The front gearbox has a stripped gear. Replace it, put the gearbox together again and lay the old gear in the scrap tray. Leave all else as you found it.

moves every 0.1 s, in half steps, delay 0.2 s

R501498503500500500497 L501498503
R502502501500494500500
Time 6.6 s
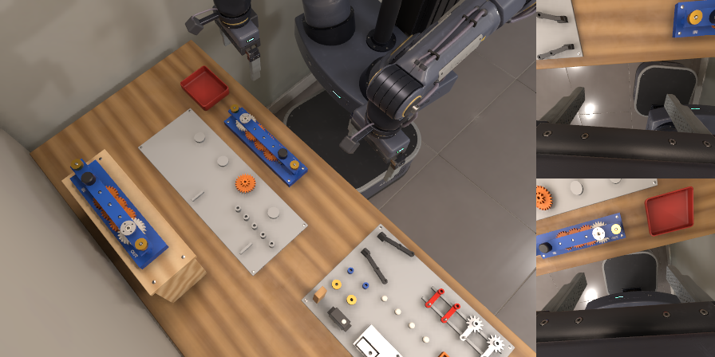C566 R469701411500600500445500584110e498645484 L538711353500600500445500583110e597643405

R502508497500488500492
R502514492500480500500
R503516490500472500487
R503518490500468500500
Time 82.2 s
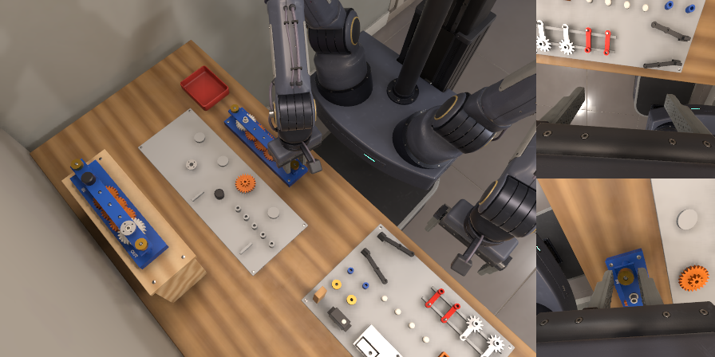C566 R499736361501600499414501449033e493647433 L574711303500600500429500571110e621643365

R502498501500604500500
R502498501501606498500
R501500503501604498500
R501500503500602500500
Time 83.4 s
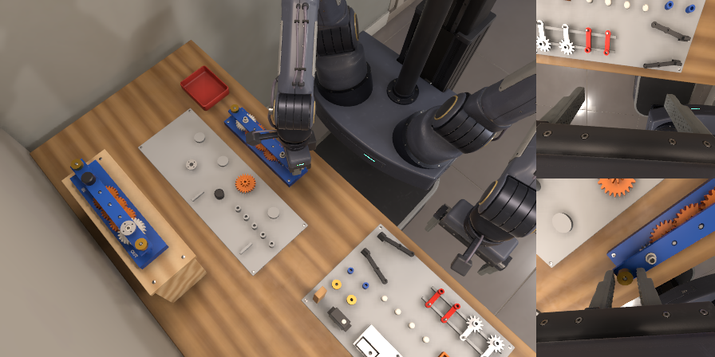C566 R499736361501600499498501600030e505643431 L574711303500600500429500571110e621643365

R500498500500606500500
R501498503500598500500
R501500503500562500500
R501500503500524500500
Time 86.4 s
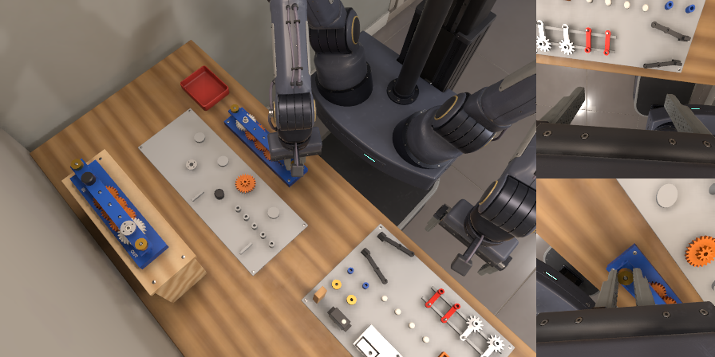C566 R499736361501600499406501467020e493647433 L574711303500600500429500571110e621643365

R502496501497390501500
R502496501497386501500
R502496501497386501500
R501496503497388501500
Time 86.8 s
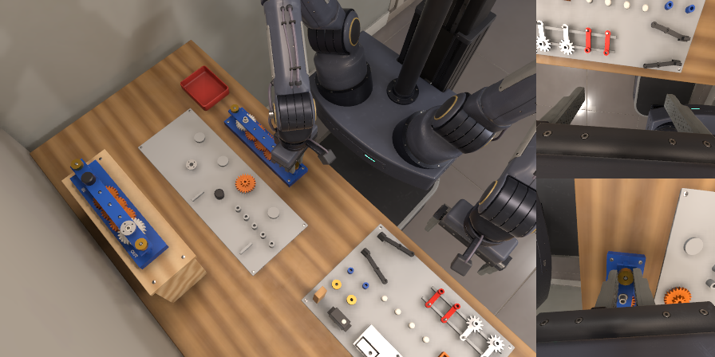C566 R499736361501600500457500409020e489649433 L574711303500600500429500571110e621643365

R501496503498388499500
R501496503500390500500
R501496503499390502500
R501496503497386501500
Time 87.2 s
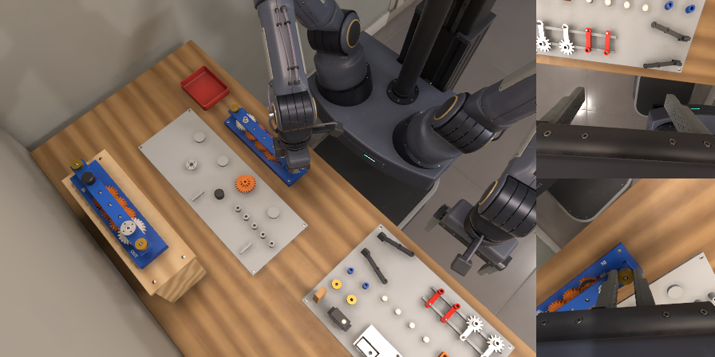C566 R499736361502600500536499407020e484652433 L574711303500600500429500571110e621643365

R501496503498396499500
R501496503500434500500
R501496503500474500500
hold
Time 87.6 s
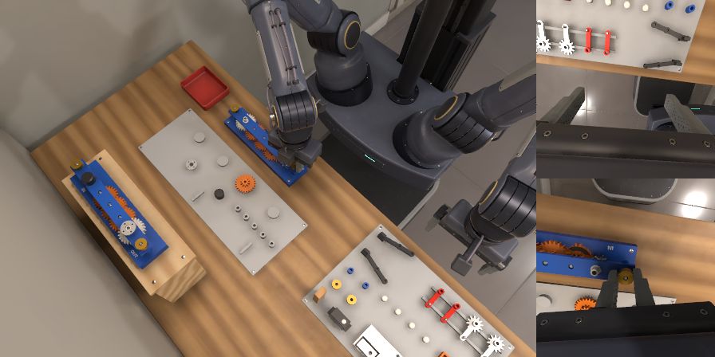C566 R499736361501600500591499459020e479655433 L574711303500600500429500571110e621643365

hold
hold
R501498503500500500500
hold
hold
hold
R501498503500500500510
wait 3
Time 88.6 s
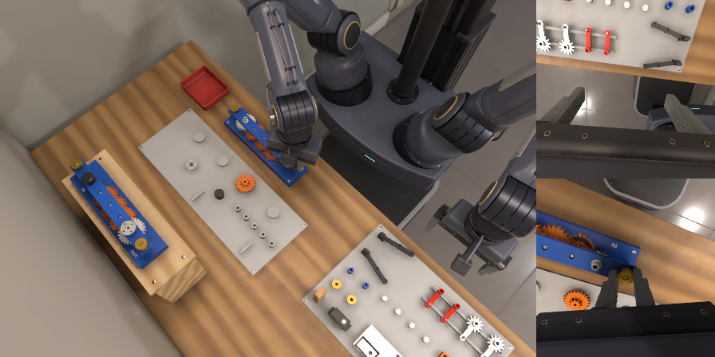C566 R499736361501600500592499462020e479655433 L574711303500600500429500571110e621643365

hold
hold
R499500502500516500500
R501498503500558500500
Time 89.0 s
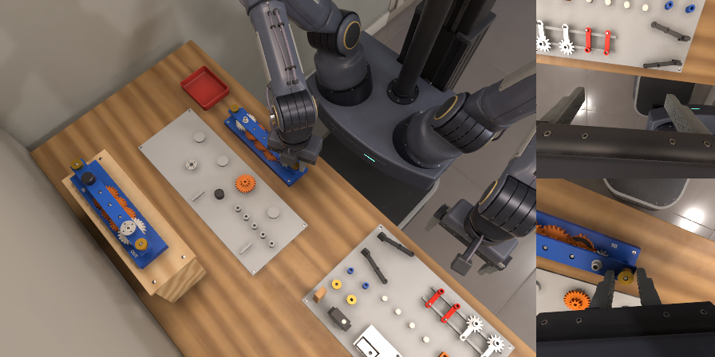C566 R499736361501600500592499462030e479655433 L574711303500600500429500571110e621643365

R501496503500596500500
R501496503500610500500
R501500503501610498500
R501500503501612498500
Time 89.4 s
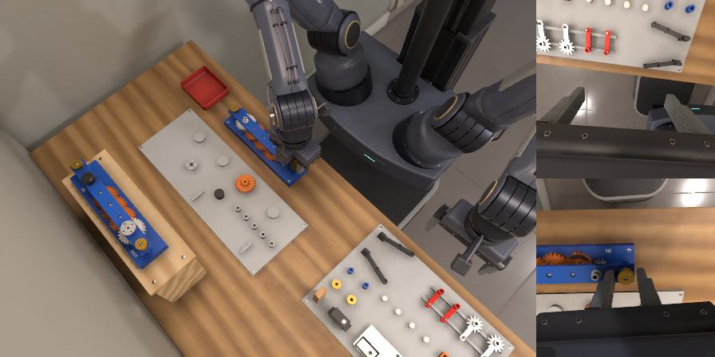C566 R499736361501600500557499418030e483652434 L574711303500600500429500571110e621643365

R499498502500610500500
R502498501502614501500
R502500501502612501500
R499498502501610498500
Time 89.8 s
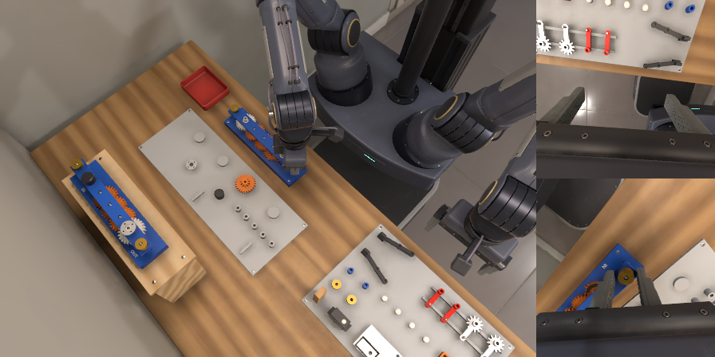C566 R499736361501600500471500404030e488649433 L574711303500600500429500571110e621643365

R499498502500614500500
R501498503500614500500
R503500502500612500500
R501500503501610498500
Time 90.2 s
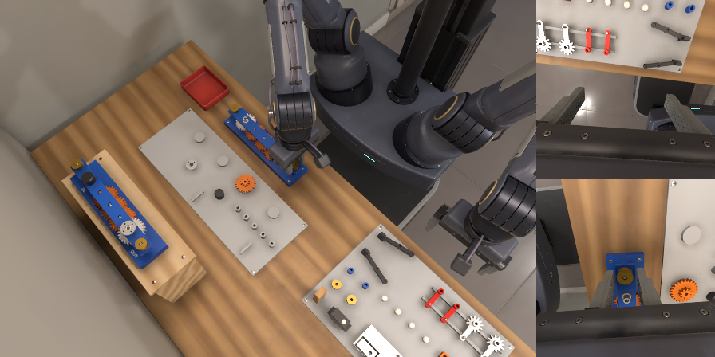C566 R499736361501600499415500447030e493647433 L574711303500600500429500571110e621643365

R501500503501612498500
R499498502501612498500
R499498502500610500500
R500498500500612500500
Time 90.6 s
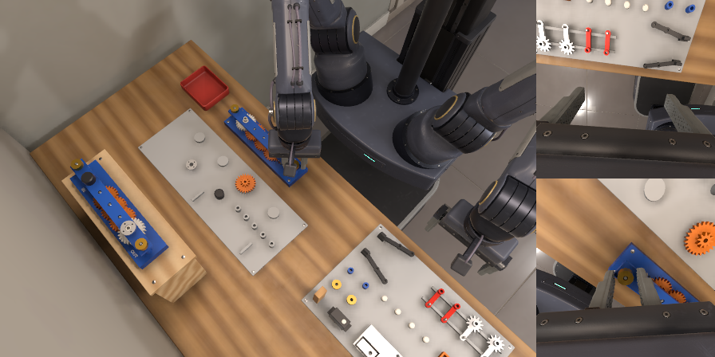C566 R499736361501600499403501524030e497645433 L574711303500600500429500571110e621643365

R501500503503612499500
R501500503501612498500
R501500503500612500500
R501498503500612500500
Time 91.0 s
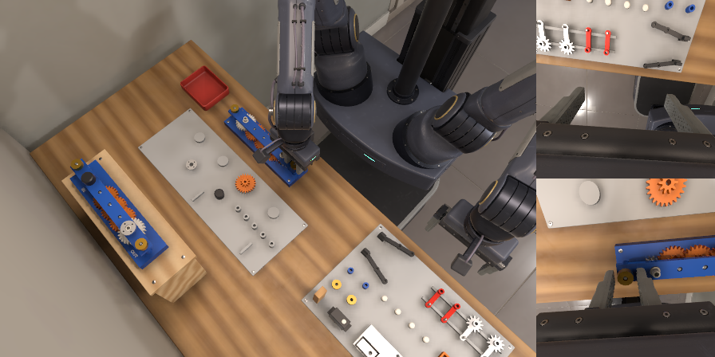C566 R498736361501600499450501586030e502644432 L574711303500600500429500571110e621643365

R501498503501612498500
R499498502501610498500
R499500502502610501500
R502500501502612501500
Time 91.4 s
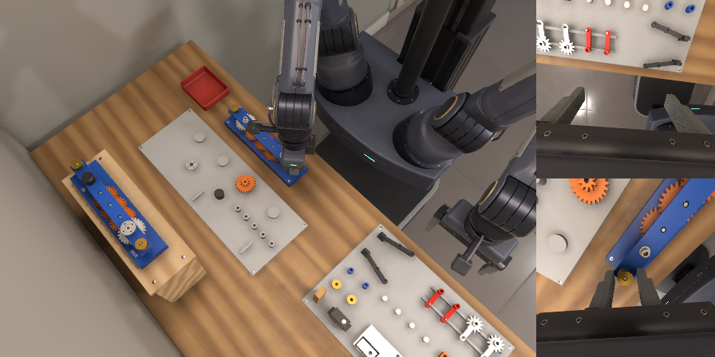C566 R498736361501600500527500596030e507643431 L574711303500600500429500571110e621643365

R502500501500594500500
R499498502498552499500
R498498503500518500500
hold
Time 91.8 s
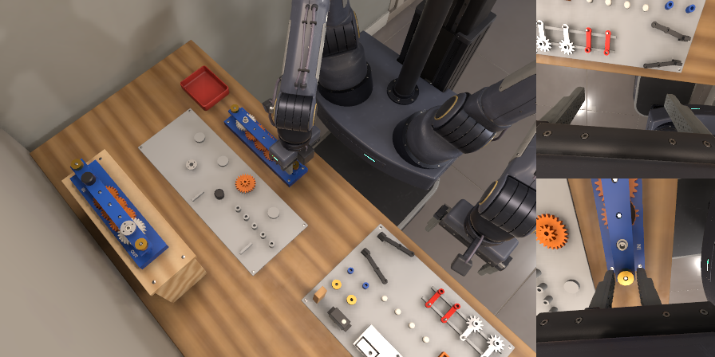C566 R499736361501600500579500562030e511642430 L574711303500600500429500571110e621643365

hold
R501500503500498500487
hold
hold
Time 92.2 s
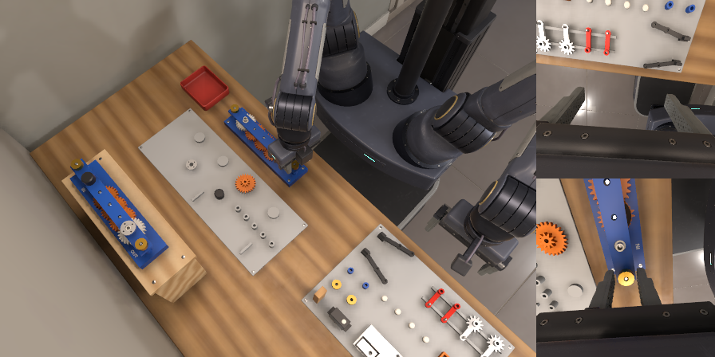C566 R498736361501600500580499561030e511642430 L574711303500600500429500571110e621643365

hold
hold
hold
R500498500500498500500
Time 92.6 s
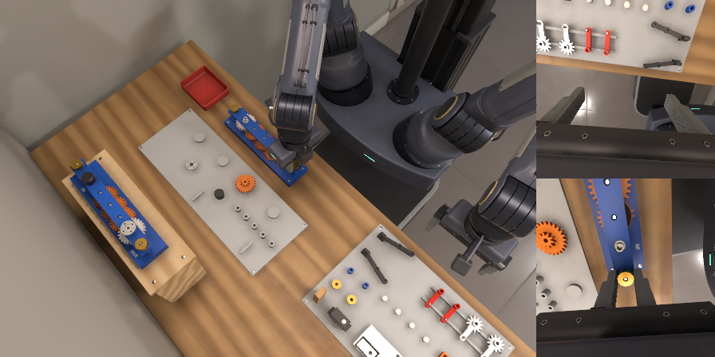C566 R498736361501600500579499561021e511642430 L574711303500600500429500571110e621643365

R502498501498464499500
R502498501497422501500
R502498501497396501500
R502498501497390501500
R501496503498386499500
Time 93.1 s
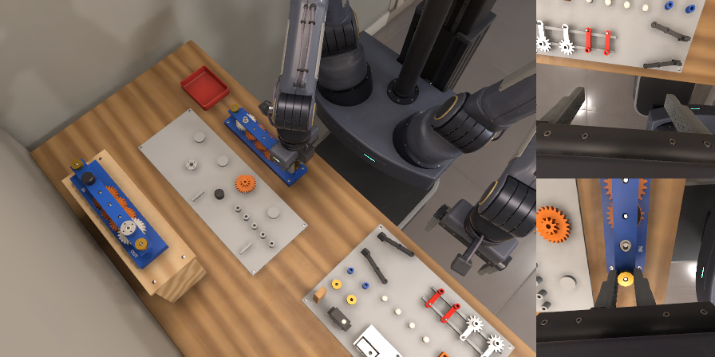C566 R498736361500600500553500585021e508643430 L574711303500600500429500571110e621643365

R501496503498390499500
R501496503499386502500
R501496503499388502500
R501496503500388500500
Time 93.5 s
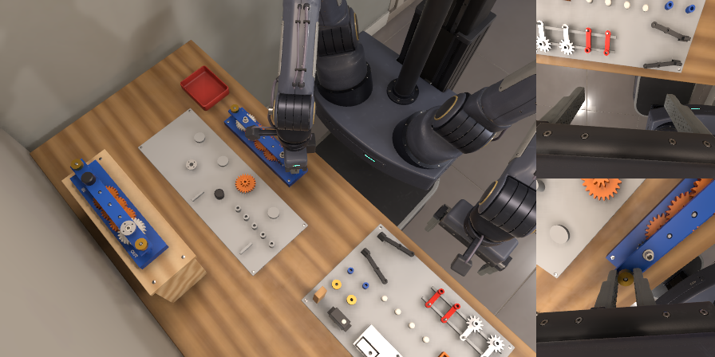C566 R498736361501600499476501597021e503644432 L574711303500600500429500571110e621643365

R501496503500390500500
R501496503498386499500
R500496504498388499500
R500496504500388500500
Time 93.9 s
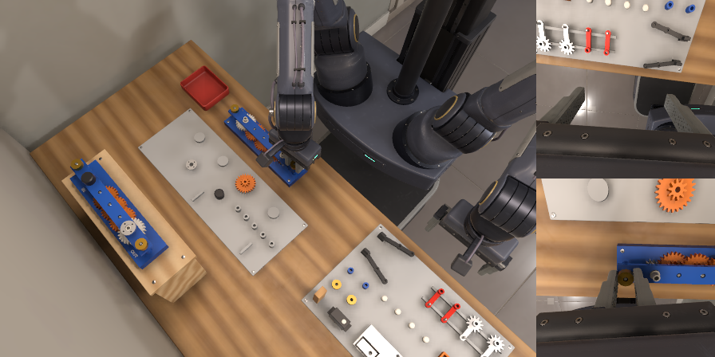C566 R499736360501600499409501541021e498645432 L574711303500600500429500571110e621643365

R500496504499388502500
R500496504499386502500
R500496504499388502500
R500496504500388500500
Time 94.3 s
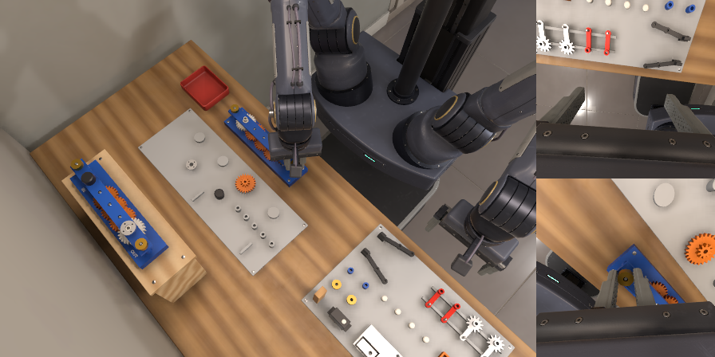C566 R499736360501600499404501471021e494647433 L574711303500600500429500571110e621643365

R500496504500388500500
R498496503499390502500
R498496503499386502500
R498496503499390502500
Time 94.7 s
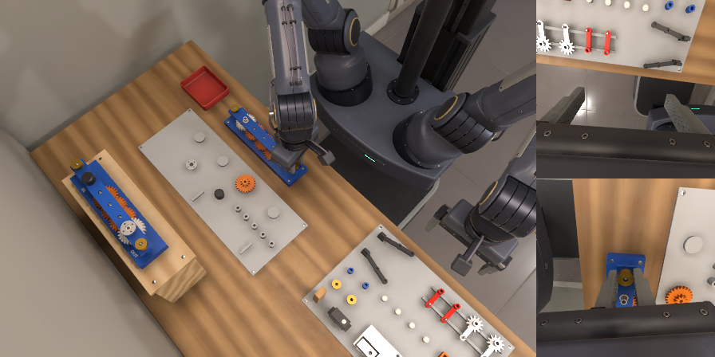C566 R499736360502600500454500411021e489649433 L574711303500600500429500571110e621643365

R498496503497388501500
R499496502497390501500
R499496502499388502500
R499496502499388502500
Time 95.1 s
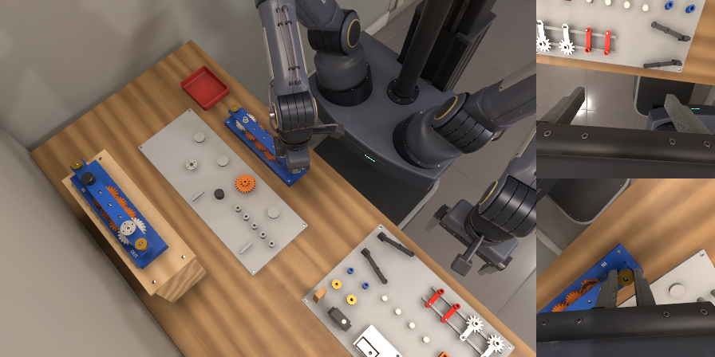C566 R499736361501600499532499405021e484651434 L574711303500600500429500571110e621643365

R499496502498392499500
R499496502498426499500
R499496502500468500500
hold
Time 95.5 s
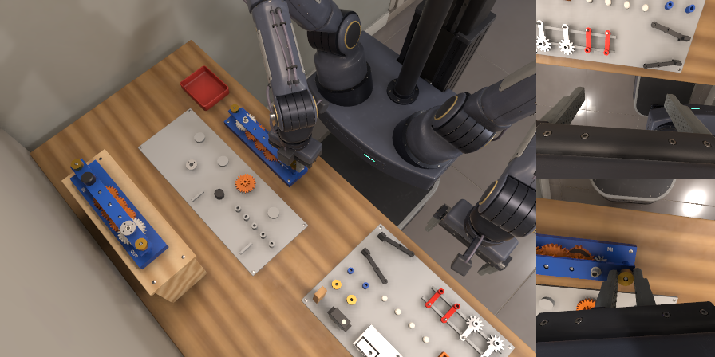C566 R499736361501600500591499459021e480654434 L574711303500600500429500571110e621643365

hold
R499496502499502502515
R499496502499502502509
hold
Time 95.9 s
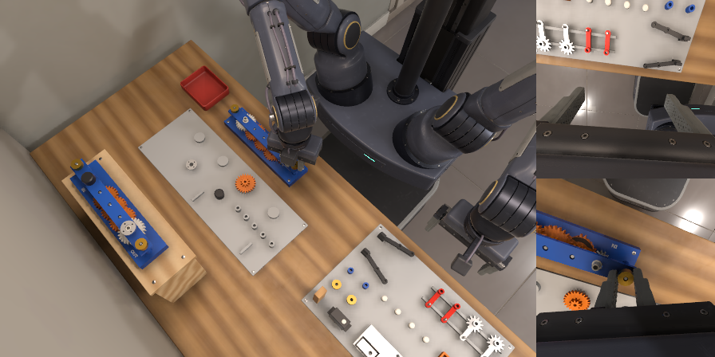C566 R499736361501600500592499462021e479654433 L574711303500600500429500571110e621643365

hold
R501498503500504500500
R502500501500536500500
R502500501500580500500
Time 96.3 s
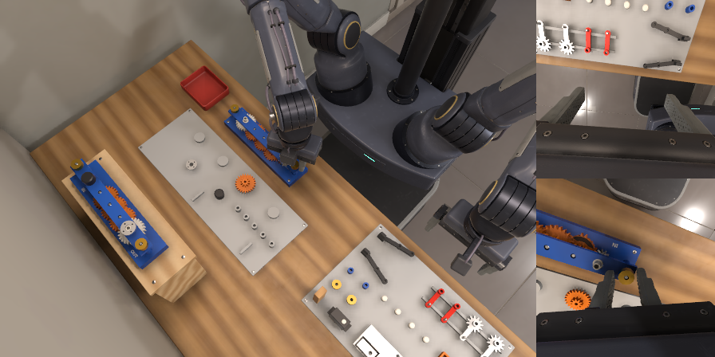C566 R498736361501600500592499461030e480654434 L574711303500600500429500571110e621643365

R502498501501604498500
R501498503501612498500
R501500503500612500500
R501500503500612500500
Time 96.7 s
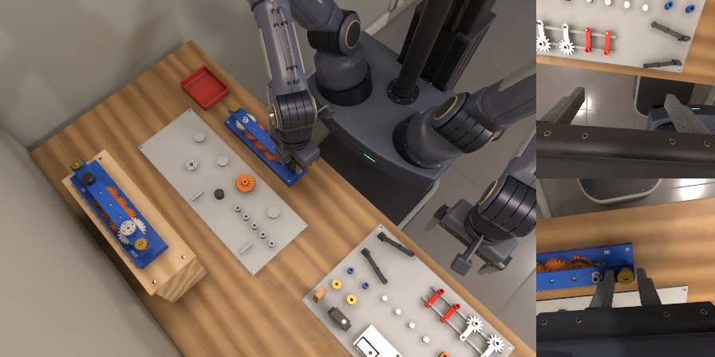C566 R499736361502600500548499413030e484652434 L574711303500600500429500571110e621643365

R501498503500612500500
R501498503503612499500
R501500503503612499500
R499500502500614500500
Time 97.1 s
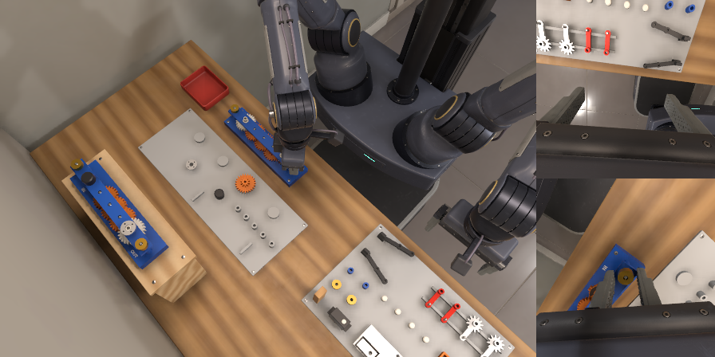C566 R499736361501600499471500404030e489649434 L574711303500600500429500571110e621643365

R499498502500610500500
R501498503501612498500
R502500501501614498500
R501500503500612500500
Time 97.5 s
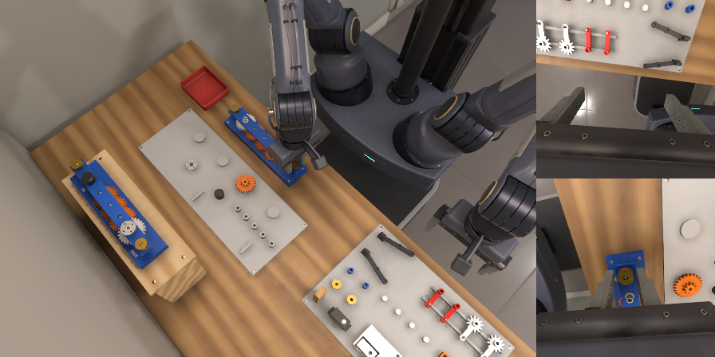C566 R498736361501600499411501455030e493647433 L574711303500600500429500571110e621643365

R499498502502612501500
R499498502503610499500
R502500501501614498500
R501500503500610500500
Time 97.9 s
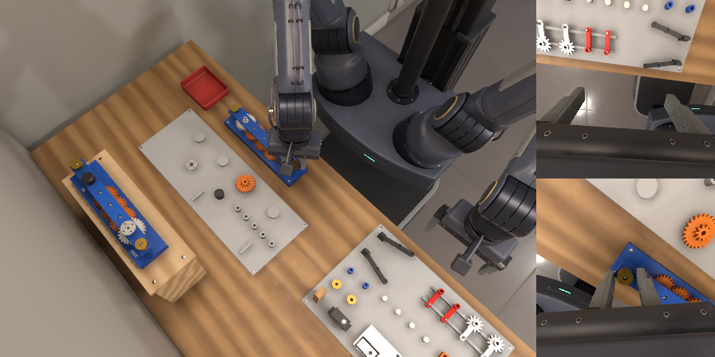C566 R498736361501600500406501534030e498645432 L574711303500600500429500571110e621643365

R501498503500610500500
R501498503500610500500
R501500503501614498500
R499500502501612498500
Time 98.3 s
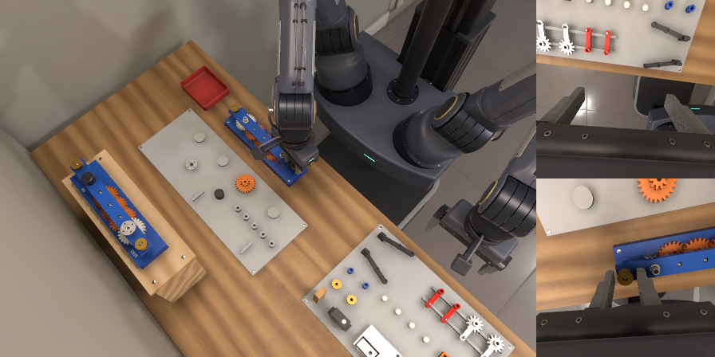C566 R499736361500600499459501591030e503644432 L574711303500600500429500571110e621643365

R500498500500612500500
R502498501500610500500
R501500503501610498500
R499500502501608498500
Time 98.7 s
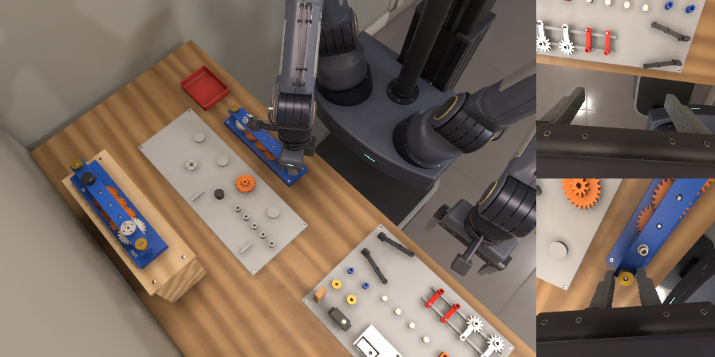C566 R499736361501600499537500593030e508643431 L574711303500600500429500571110e621643365

R499498502502576501500
R501498503500532500500
R501500503500506500500
hold
